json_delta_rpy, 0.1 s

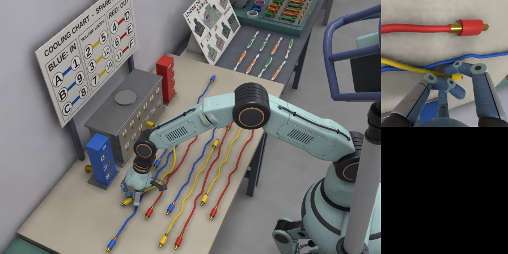R 597 296 860, 16 29 -94, 47 82 33, 16, tips 0 28 101, 10 1 131, -10 1 131. Base. Camera 89 896 2014, 30 -63 -72, -91 -42 -1

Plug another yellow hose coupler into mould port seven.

{"arm": {"position": {"x": -0.9, "y": -1.5, "z": 5.8}, "rotation": {"roll": 0.1, "pitch": -0.2, "yaw": -0.2}, "grip": 0.01}}
